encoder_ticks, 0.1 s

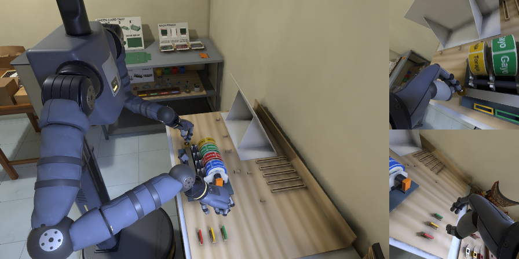R joints -4 59 -16 121 35 -57 32, 446 -318 187, 0 0 -100, 99 13 0, 36, tips 15 21 124, 23 72 125, 6 73 125, -10 40 66, -22 39 60. L joints -4 16 -43 116 -28 -99 83, 364 145 94, 0 0 -100, -72 -69 0, 0, tips 15 -50 120, 25 -44 123, 5 -48 123, -10 -43 56, -22 -42 51. Torso joints 848. Base. Camera 358 -786 891, 4 78 -62, 100 -5 -1
2005,2724,1865,3421,2447,1395,2414,36,15,21,124,23,72,125,6,73,125,-10,40,66,-22,39,60,2002,2231,1564,3363,1726,922,2989,0,15,-50,120,25,-44,123,5,-48,123,-10,-43,56,-22,-42,51,848,0,0,2048

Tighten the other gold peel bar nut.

2006,2724,1864,3421,2447,1395,2414,36,15,21,124,23,72,125,7,73,125,-10,40,66,-21,39,60,2002,2231,1565,3363,1727,922,2989,0,19,-69,109,19,-36,118,5,-35,116,-10,-43,56,-21,-41,51,848,0,0,2048
